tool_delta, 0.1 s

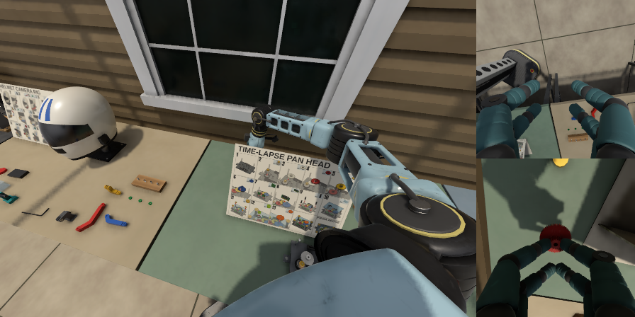R 65 580 540, -13 99 0, 2 0 -100, 9, tips 19 -12 131, 19 13 131, -19 7 129, -19 -7 129. L -500 304 -156, 0 100 0, -91 0 42, 40, tips 19 28 131, 19 -28 131, -19 -28 131, -19 27 131. Base. Head -30 48. Camera 676, 0 74 67, 100 0 0

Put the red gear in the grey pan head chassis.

R500500496500500500491t500505498i500492497m500498499r500501500 L500500500500500500501t500500500i500500500m500500500r500501500 B500500500
